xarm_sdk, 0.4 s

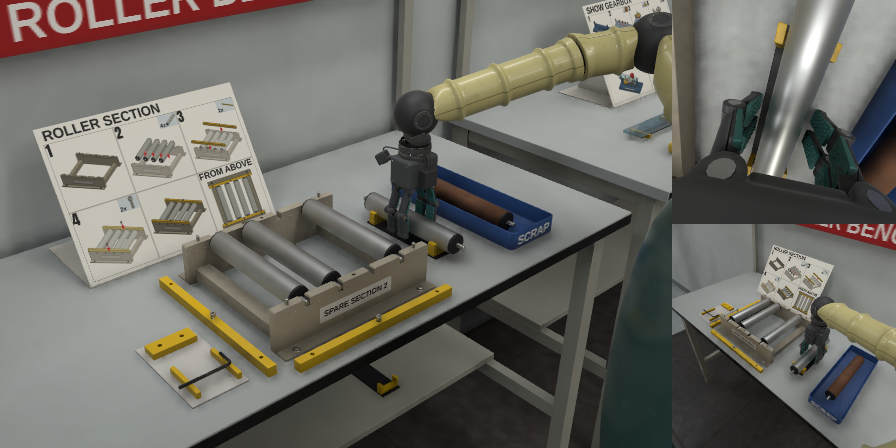R 707 -242 32, 0 0 -100, -21 -98 0, 64. Camera -59 959 783, 55 -69 -47, -78 -62 -1
arm.set_servo_cartesian([707.3, -242.1, 32.4, 179.9, 0.0, -12.1])
arm.set_gripper_position(488)

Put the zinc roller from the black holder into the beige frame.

arm.set_servo_cartesian([707.4, -241.7, 32.6, 179.9, 0.0, -12.1])
arm.set_gripper_position(234)
